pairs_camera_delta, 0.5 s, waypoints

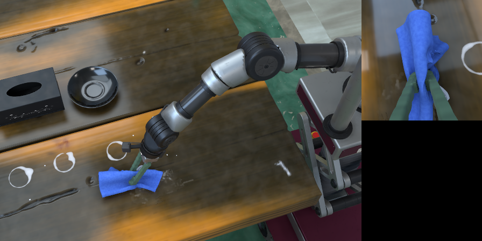R -152 181 1729, -38 59 71, -32 -81 50, 6. Camera 2354, 2 -52 -85

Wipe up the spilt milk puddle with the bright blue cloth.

position x=+18 y=-5 z=+8 rotation rx=+0.4 ry=+0.3 rz=-0.3 grip=+2
